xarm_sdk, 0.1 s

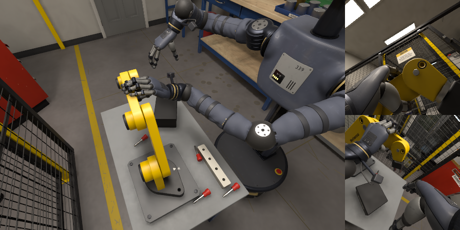R 482 -349 285, 0 0 -100, 100 0 0, 96, tips 15 -12 123, 21 106 124, 4 106 125, -13 107 122, -28 104 102. L 692 -176 321, 97 -12 -20, -21 -12 -97, 69, tips 17 -6 124, 22 -90 126, 5 -91 126, -12 -90 121, -27 -89 109. Camera 733 286 726, -25 -59 -77, -90 43 -4
right.set_servo_cartesian([482.3, -349.2, 285.2, -180.0, -0.1, 90.0])
right.set_gripper_position(850)
right.move_thumb(15.0, -12.0, 123.1)
right.move_index(21.1, 105.6, 124.2)
right.move_middle(4.0, 106.2, 125.3)
right.move_ring(-12.5, 106.7, 121.6)
right.move_little(-28.1, 104.4, 102.2)
left.set_servo_cartesian([692.4, -176.3, 321.4, -101.7, -8.2, -95.4])
left.set_gripper_position(612)
left.move_thumb(17.1, -6.3, 124.2)
left.move_index(21.9, -90.1, 126.0)
left.move_middle(4.9, -90.8, 125.5)
left.move_ring(-11.6, -90.4, 121.2)
left.move_little(-27.3, -89.3, 108.7)

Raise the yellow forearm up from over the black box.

right.set_servo_cartesian([481.9, -346.9, 286.0, -180.0, 0.0, 90.0])
left.set_servo_cartesian([709.3, -149.5, 344.3, -102.3, -14.3, -90.6])
left.set_gripper_position(482)
left.move_thumb(17.7, -51.1, 113.7)
left.move_index(20.5, -70.8, 125.6)
left.move_middle(4.5, -79.7, 124.5)
left.move_ring(-12.6, -84.8, 121.4)
left.move_little(-27.2, -88.4, 108.9)
